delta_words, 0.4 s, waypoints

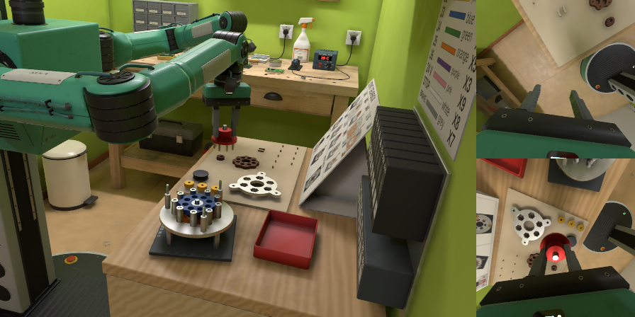R -14 341 935, 0 100 0, -96 0 -28, 35. L -10 320 1340, 0 100 0, -84 0 -54, 60. Camera 503, 2 41 91, 100 -6 0

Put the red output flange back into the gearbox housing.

R left 15 up 25 near 67 tipaway 0 close 6 L right 0
